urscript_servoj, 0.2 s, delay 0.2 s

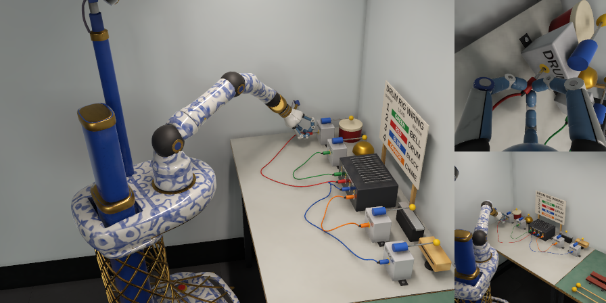R joints -14 68 10 61 110 -39 -24, 773 115 44, 58 -32 -75, -8 -94 34, 11, tips 0 -15 133, 10 6 131, -12 9 132. Torso joints 536. Base. Camera -485 -1413 1188, 41 75 -53, 86 -51 -6
servoj([-0.2435, 1.1924, 0.1743, 1.0710, 1.9220, -0.6850, -0.4145])
rq_move(234)
set_thumb([0.000, -0.015, 0.133])
set_index([0.010, 0.006, 0.131])
set_middle([-0.012, 0.009, 0.132])
set_torso([0.536])
set_base([0.000, 0.000, 0.0000])

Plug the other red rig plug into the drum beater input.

servoj([-0.2377, 1.2046, 0.1823, 1.0444, 1.9289, -0.6912, -0.4359])
rq_move(241)
set_thumb([0.000, -0.013, 0.131])
set_middle([-0.010, 0.006, 0.131])
set_base([0.000, 0.000, -0.0002])
